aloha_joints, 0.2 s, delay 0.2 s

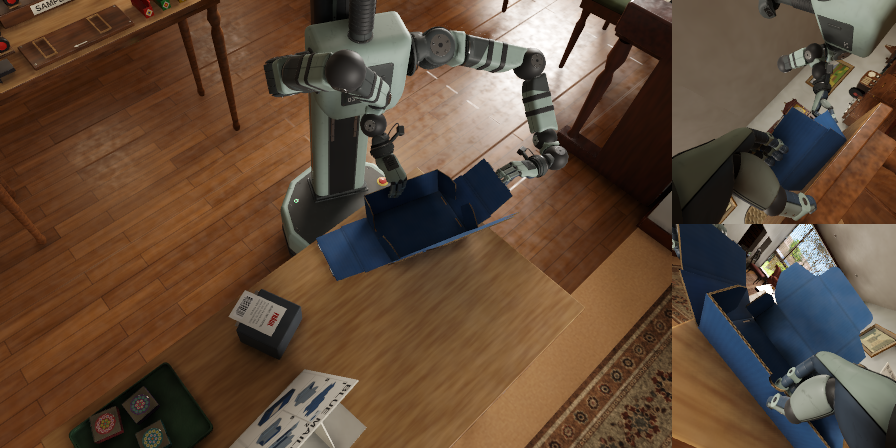R joints 132 -14 63 136 72 30 50, 376 21 831, 21 4 -98, 96 19 21, 0, tips 12 31 104, 18 41 105, 2 40 105, -11 39 102. L joints 49 78 94 82 -36 -74 -93, 420 304 820, 18 -81 -56, -12 55 -83, 59, tips 13 -3 105, 18 -75 106, 3 -74 105, -10 -76 102. Torso joints 606. Base. Camera 1161 -399 2017, -52 16 -84, 28 96 1
[0.847, 1.353, 1.637, 1.439, -0.623, -1.299, -1.624, 0.73, 0.013, -0.003, 0.105, 0.018, -0.075, 0.106, 0.003, -0.074, 0.105, -0.010, -0.076, 0.102, 2.304, -0.247, 1.100, 2.376, 1.252, 0.525, 0.866, 0.00, 0.012, 0.031, 0.104, 0.018, 0.041, 0.105, 0.002, 0.040, 0.105, -0.011, 0.039, 0.102, 0.606, 0.000, 0.000, 0.000]

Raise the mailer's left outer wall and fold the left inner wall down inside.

[1.044, 1.420, 1.541, 1.625, -0.434, -1.179, -1.720, 0.74, 0.013, -0.003, 0.105, 0.018, -0.075, 0.105, 0.003, -0.076, 0.105, -0.010, -0.076, 0.102, 2.296, -0.251, 1.092, 2.369, 1.248, 0.528, 0.865, 0.00, 0.017, 0.068, 0.081, 0.016, 0.022, 0.094, 0.005, 0.028, 0.098, -0.009, 0.033, 0.099, 0.606, 0.000, 0.000, 0.000]
